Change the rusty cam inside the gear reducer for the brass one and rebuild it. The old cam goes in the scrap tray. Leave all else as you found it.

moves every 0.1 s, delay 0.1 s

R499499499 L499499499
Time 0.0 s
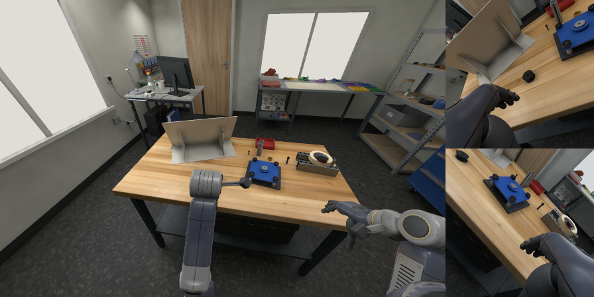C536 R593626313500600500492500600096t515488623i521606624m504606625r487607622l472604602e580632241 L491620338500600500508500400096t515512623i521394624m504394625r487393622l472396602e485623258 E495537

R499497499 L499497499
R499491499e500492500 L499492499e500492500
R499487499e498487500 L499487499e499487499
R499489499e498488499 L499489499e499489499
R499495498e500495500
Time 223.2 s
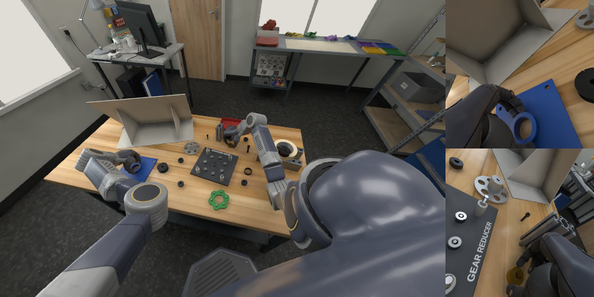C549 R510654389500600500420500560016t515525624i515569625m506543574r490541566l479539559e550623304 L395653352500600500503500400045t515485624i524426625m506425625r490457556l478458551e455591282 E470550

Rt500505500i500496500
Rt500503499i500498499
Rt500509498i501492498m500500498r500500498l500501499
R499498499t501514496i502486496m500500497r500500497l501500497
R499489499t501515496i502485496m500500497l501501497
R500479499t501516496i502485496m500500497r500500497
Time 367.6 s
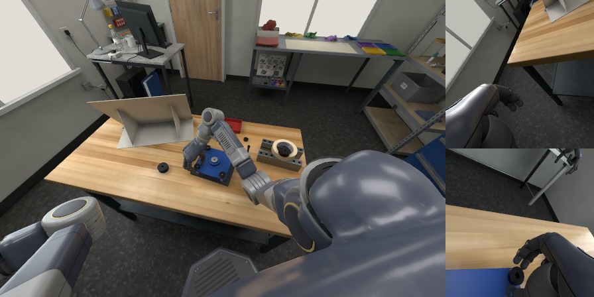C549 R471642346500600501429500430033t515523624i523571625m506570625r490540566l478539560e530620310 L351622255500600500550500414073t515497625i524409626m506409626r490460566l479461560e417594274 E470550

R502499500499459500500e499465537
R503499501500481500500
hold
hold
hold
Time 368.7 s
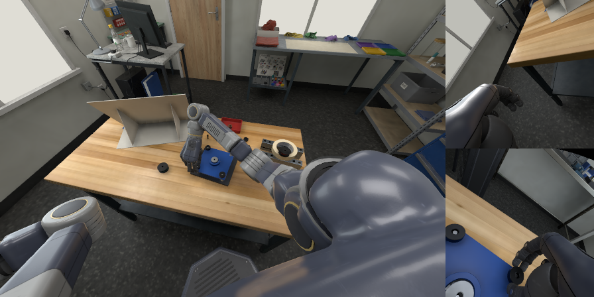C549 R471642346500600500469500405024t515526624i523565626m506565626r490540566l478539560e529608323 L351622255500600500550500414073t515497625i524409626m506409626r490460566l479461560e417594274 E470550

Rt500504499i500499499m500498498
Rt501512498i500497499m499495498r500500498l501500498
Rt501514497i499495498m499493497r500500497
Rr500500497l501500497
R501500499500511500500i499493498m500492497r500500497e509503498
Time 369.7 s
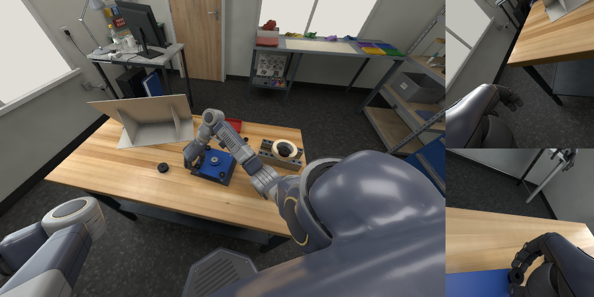C549 R471642346501600500413500450021t514527624i524562625m506563626r490540559l479539554e538618313 L351623255500600500550500414073t515497625i524409626m506409626r490460566l479461560e417594274 E470550

R501500500501559500500r500501498l500501498
R501500499500558500500
R501500499500557500500r500501499l500501499
R501500499501557500500
R501500499501556500500
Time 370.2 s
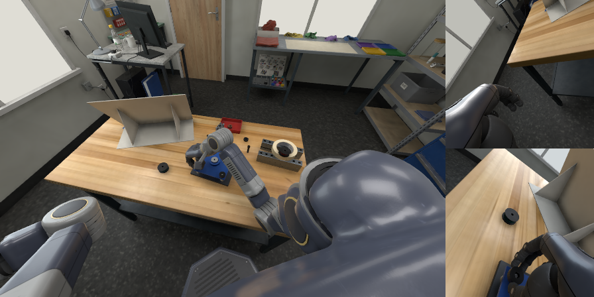C549 R471642347500600499417501555020t514527624i524562625m507563626r490541557l478541552e540630289 L351623255500600500550500414073t515497625i524409626m506409626r490460566l479461560e417594274 E470550

R501500499501555499500t504517495r499501499l500501499
R501500499500556499500
R501500499500557499500e478492525
R501499499501552499500
R501499499501536499500
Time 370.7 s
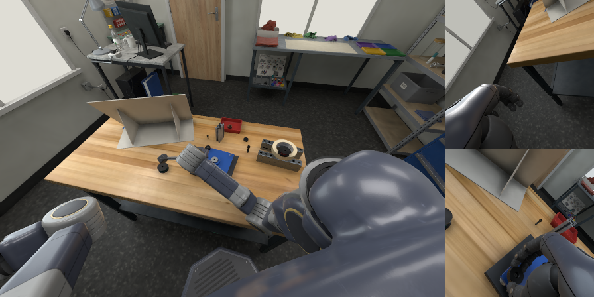C549 R471642347499600500506500600020t516527624i524562626m507563626r490542556l478542551e533630290 L351623255500600500550500414073t515497625i524409626m506409626r490460566l479461560e417594274 E470550

R501499499500522499500
R501499499500517499500
R501499499500516500500
R501499499500516500500
R500498500500516500500e480496497
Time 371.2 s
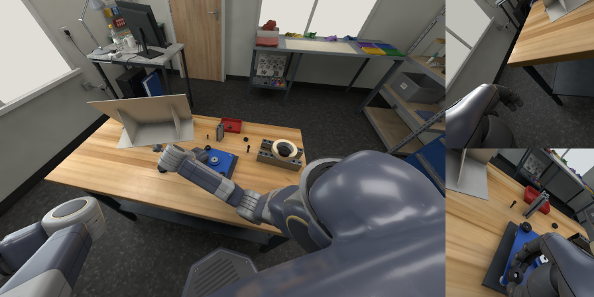C549 R471642347500600500546500589020t516527624i524562626m507563626r490542556l478542551e524627296 L351622255500600500550500414073t515497625i524409626m506409626r490460566l479461560e417594274 E470550

R500499500500514500500e476498486
R501499499500508500500
hold
Rt502517496i498491497r500501500
hold
hold
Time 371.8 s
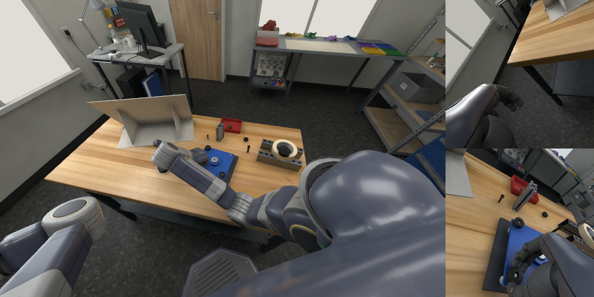C549 R471642347500600500560500580020t516527624i524562626m507563626r490543556l478542551e517626292 L351623255500600500550500414073t515497625i524409626m506409626r490460566l479461560e417594274 E470550

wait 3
R501499499500499500500t501511497i499494498m500494498
R501499499500497500500t500503500i500499500m500499500
R501499499500488500500t500499500i500501500m500501500
R501499500500477500500t500498500i500502500m500502500
R501500500500464500500t500497500i500503500m500503500
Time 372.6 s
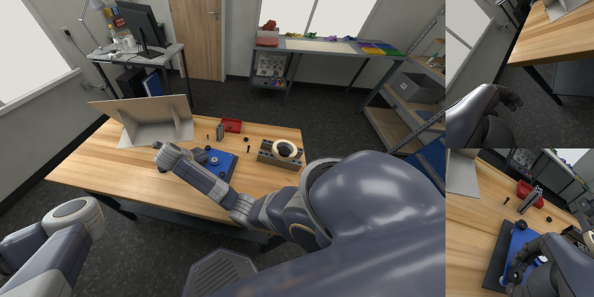C549 R471642347500600500549500587024t516526625i524564626m507564626r490543556l478542551e519627292 L351623255500600500550500414073t515497625i524409626m506409626r490460566l479461560e417594274 E470550

R501500499500453500500t500495500i500506500m500507500r500500501l500500501
R501499499500447500500t499496500r500498503l500499504
R501499499500446500500t499499499m500504499r500497504l500499503
R501500499500446501500r500497504l501498505
R500500500500446501500t500502500i499501500r500499506l500500503
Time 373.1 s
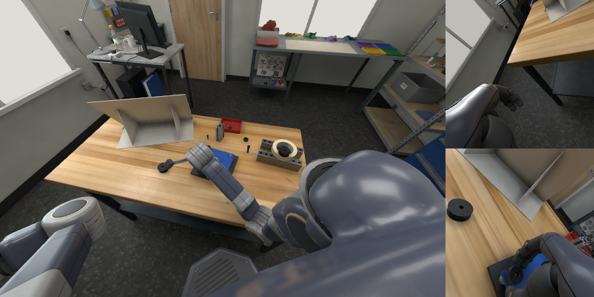C549 R471642347501600500461501592034t515522624i524570626m507571625r490540560l478541554e533632283 L351623255500600500550500414073t515497625i524409626m506409626r490460566l479461560e417594274 E470550

R500499500500447501500l500500502
R501499500500446501500l500500502
R501500499500446500500r500500502
R501500499499446500500
R501499499499446500500l501500501
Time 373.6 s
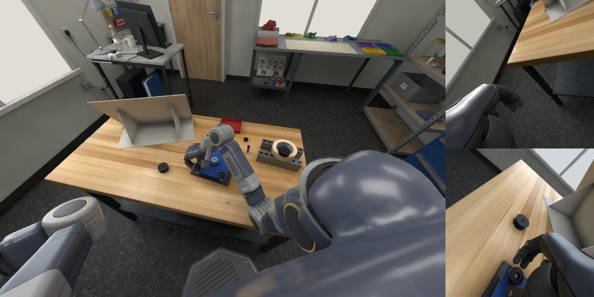C549 R470642347501600501401501515033t515523625i523571626m507571625r490540565l478540558e535630290 L351623255500600500550500414073t515497625i524409626m506409626r490460566l479461560e417594274 E470550

R502499499499446500500
R502499499499446500500
R501499499499446500500l500499501
R500499499499446500500e492465544
R501499499499450500500e498461543
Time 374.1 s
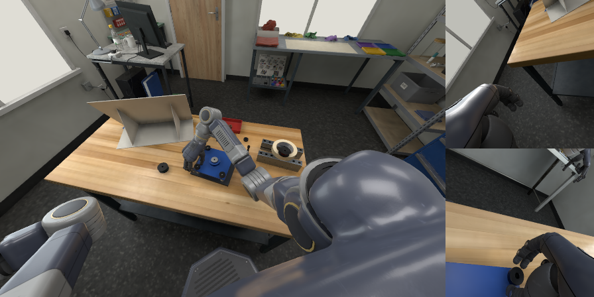C549 R470642346500600500436500423033t515523625i523571626m507571625r490540566l478539559e530618312 L351623255500600500550500414073t515497625i524409626m506409626r490460566l479461560e417594274 E470550

R503499500500470500500
R503499500500490500500
hold
hold
Rt500505500i500494500m500496500
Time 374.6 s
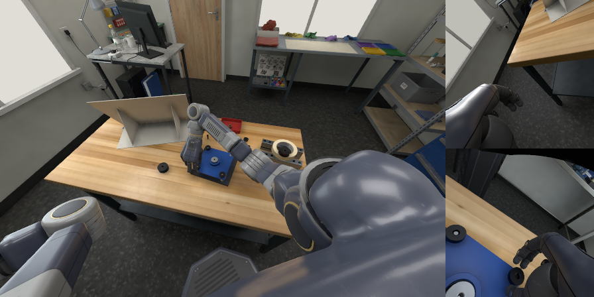C549 R471642346500600500469500405033t515523625i523571626m507571625r490540566l478539560e529608323 L351622255500600500550500414073t515497625i524409626m506409626r490460566l479461560e417594274 E470550

Ri500493500m500495500
Rt499505500i500493500m500495500
Rt499500500i500493500m500495500
Ri500493499m500495500
Rt500504499i500497499m499499500
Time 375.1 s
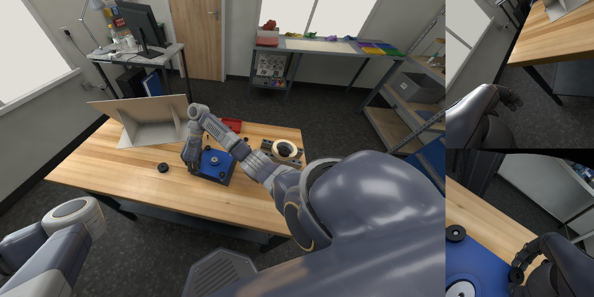C549 R471642346500600500469500405024t515526625i524563626m507565626r490540566l478539560e529608323 L351622255500600500550500414073t515497625i524409626m506409626r490460566l479461560e417594274 E470550

Rt501512497i499496498m499498498r500501498l501500498
Rt501519495i499493497m499495497r500500497
R500499500500503501500t501520494i499491497m500493497r500500497l501501497e505498502
R500499499500521501500t501518495r500500497e515508495
R500499499501540500500i498491497r500500497l501501497
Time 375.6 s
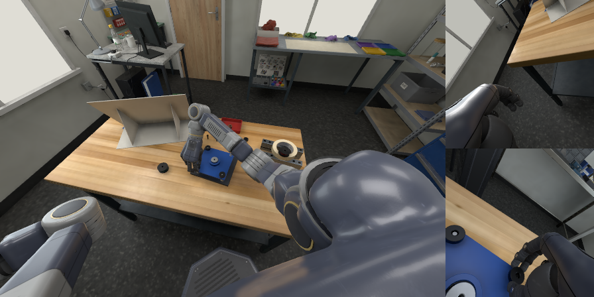C549 R471642346500600500463500407020t515528624i525562625m506565625r490540563l479539557e530608323 L351623255500600500550500414073t515497625i524409626m506409626r490460566l479461560e417594274 E470550

R500499499500552500500r500500497
R499500499500557500500r500500497l500500498
R499500500500558500500t502517495r500501497l500500498
R500499500501558500500
R500499500501558500500r500501498l500501498
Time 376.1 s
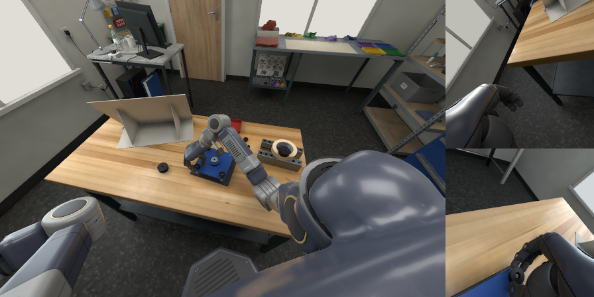C549 R471642346500600500402500482020t515528624i524562625m506565625r490540559l479540553e540623306 L350622255500600500550500414073t515497625i524409626m506409626r490460566l479461560e416594274 E470550

R500500501500558500500
R501499501500557500500
R501499501501556500500r500501499l500501499
R502499501501556500500
R502499501500556500500
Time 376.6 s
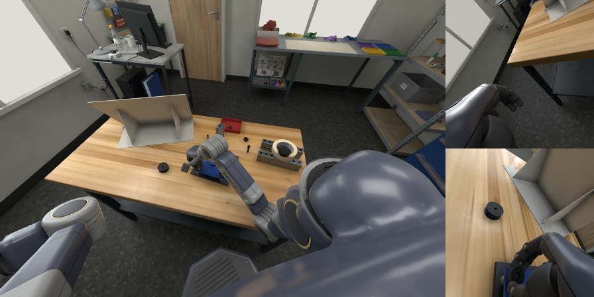C549 R471642347500600499437500578020t515528624i524562625m506565625r490541557l478541551e539631286 L351623255500600500550500414073t515497625i524409626m506409626r490460566l479461560e417594274 E470550

R503500501500557500500m500492497r499501499
R503499501501557499500e475490527
R503499500501545499500
R503499500501528500500
R503498500500519500500
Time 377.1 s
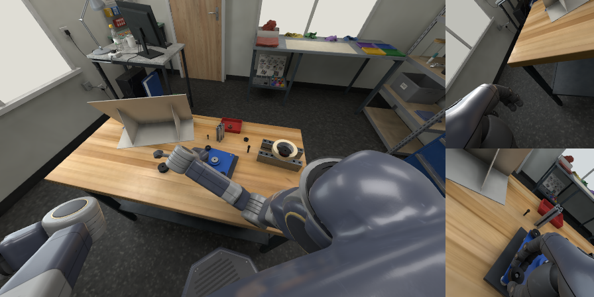C549 R471642347500600501526499597020t515528624i524562625m507565625r490542556l478542551e529628293 L351623255500600500550500414073t515497625i524409626m506409626r490460566l479461560e417594274 E470550

R503498500499516500500
R503499500499516500500
R503499500500517500500e485496502
R503498500500516500500e478498489
R503499499500511500500e481500485
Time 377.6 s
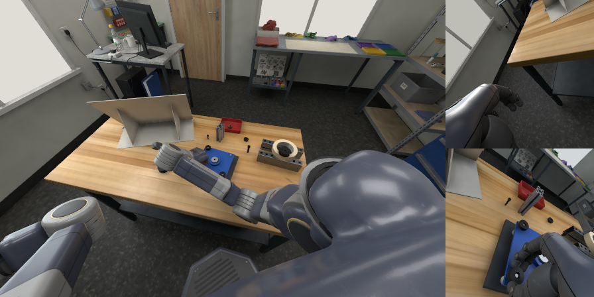C549 R471642347500600501555499584020t516528624i524562625m507565625r490542556l478542551e522626296 L351623255500600500550500414073t515497625i524409626m506409626r490460566l479461560e417594274 E470550

R503499499
hold
hold
R503499499499499500500t501511497i498494498m500495498
R503499499499496500500t500503500i500498500m500499500
R503499500499488501500t500499500i500501500m500501500
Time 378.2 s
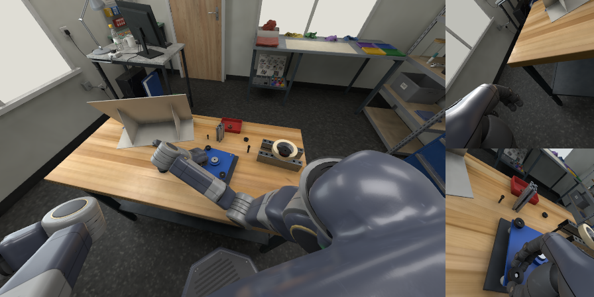C549 R471642347501600501560499580021t516528624i524563625m507565625r490542556l478542551e517626292 L351623255500600500550500414073t515497625i524409626m506409626r490460566l479461560e417594274 E470550

R502499500500477501500t499498500i500502500m500503500
R502500500500462500500t499497500i500503500m500504500
R501501500499451500500t499496500i500506500m500505500r500500501l500500501
R501500499499447500500m500503500r500500503l501498503
R500500499500446501500t499499499r500499503l500499503
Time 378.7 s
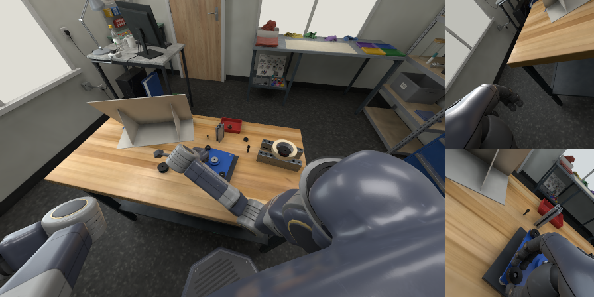C549 R471642347501600499511501599029t516524625i524567626m507569625r490542556l478542551e527630287 L351623255500600500550500414073t515497625i524409626m506409626r490460566l479461560e417594274 E470550

R500500499501446501500r500498507l501498505
R500499500501446501500t499501500i499501500l500499503
R500499500500445501500r500500504l500500503
R501499500499445501500m499500500r500500502l500500502
R501499500499446501500r500500502
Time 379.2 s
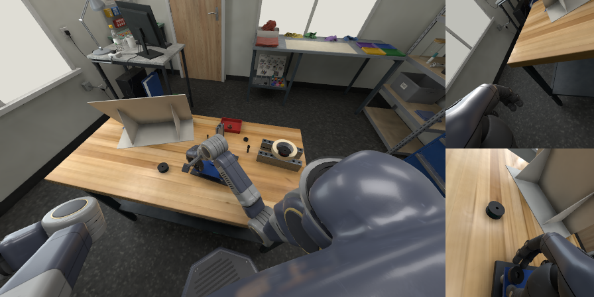C549 R471642347502600500421501561033t515523624i524571626m507570625r490540564l478540557e535632284 L351623255500600500550500414073t515497625i524409626m506409626r490460566l479461560e417594274 E470550

R501498500500446502500
R501498499500446502500l501500501
R501499499499446501500
R501499499499446500500
R501498499499446500500
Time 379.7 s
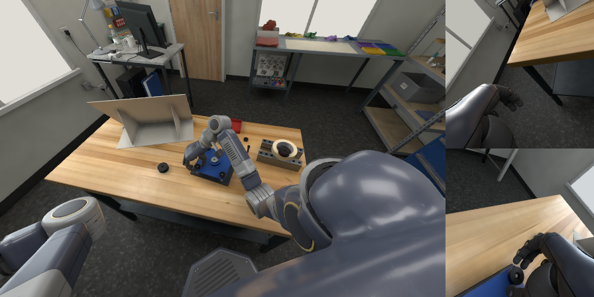C549 R471642346501600501406501465033t515523625i523571626m506570625r490540566l479539559e532625303 L351623255500600500550500414073t515497625i524409626m506409626r490460566l479461560e417594274 E470550

R501498499499446501500e494464545
R501499499499450501500e500460544
R503499500500470500500
R502499500500490500500
hold
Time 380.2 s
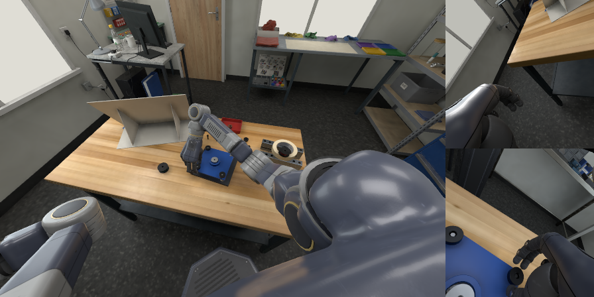C549 R471642346500600500468500405033t515523625i523571626m506570625r490540566l479540559e530608323 L351623255500600500550500414073t515497625i524409626m506409626r490460566l479461560e417594274 E470550

hold
Rt500505500i500494500m500496500
Rt500506500
Ri500493500m500495500
Rt500500499i500493499m500495500
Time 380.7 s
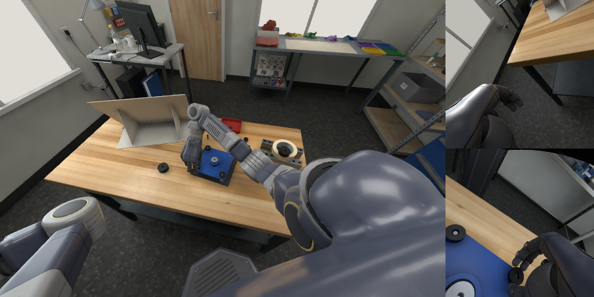C549 R471642346500600500469500405025t515526625i524566626m506567625r490540566l479540559e529608323 L351623255500600500550500414073t515497625i524409626m506409626r490460566l479461560e417594274 E470550

Ri500493499m500495500
Rt500504499i500498499m500500499
Rt501510498i499498499m500499499r500500499l500500499
Rt501515497i499496498m500498498r500500497l500500497
R501499499500503500500i499495499m500496499e504499502
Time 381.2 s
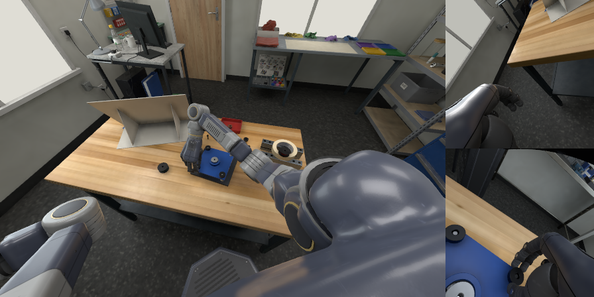C549 R471642346500600500469500405022t515527624i524563625m506565625r490540565l479540559e529608323 L351623255500600500550500414073t515497625i524409626m506409626r490460566l479461560e417594274 E470550

R500499499500519500500i499494498r500500497e514508495
R500500499501537500500r500500497l501501498
R500500499501548501500m500495498l501501498
R500499499500553501500r500500497l501501498
R500500500500555500500t502512497l500500498
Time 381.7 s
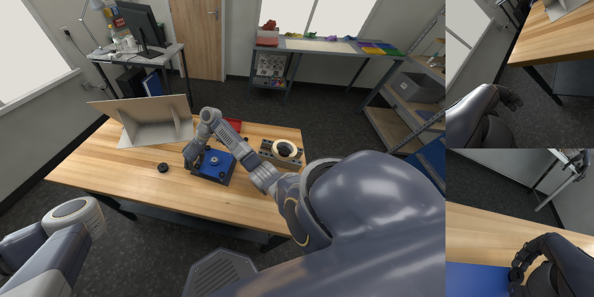C549 R471642346500600500422500438021t514528624i524563625m506565625r490540561l479540555e537616316 L351622255500600500550500414073t515497625i524409626m506409626r490460566l479461560e416594274 E470550

R500500500500555500500r500501497l500500498
R500499500500554500500
R500499500500554500500r500501498l500501498
R500500500500554500500
R501499500501554500500
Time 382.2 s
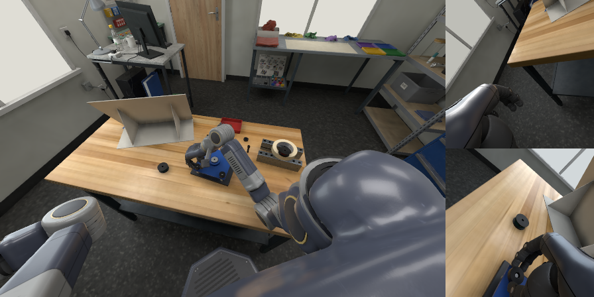C549 R471642347500600500407500536021t515528624i524563625m506565625r490541557l478541552e540629293 L351622255500600500550500414073t515497625i524409626m506409626r490460566l479461560e417594274 E470550

R501499500501554500500r500501499
R502500501500555500500
R502499501500555500500
R502499501501554500500e481493522
R503499501501552500500
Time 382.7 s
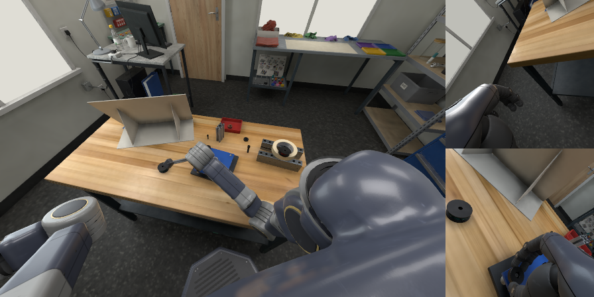C549 R471642347500600499482501598021t513528624i524563625m506565625r490542556l478542551e536631286 L351623255500600500550500414073t515497625i524409626m506409626r490460566l479461560e417594274 E470550

R502499500500547500500t506511497i499493498r499501499
R501499500500535499500
R501499500500523499500t508512497i498492498m500497499
R502499500500518500500t508511498i498493498m500497499
R501499501500517501500t508512497e479496494
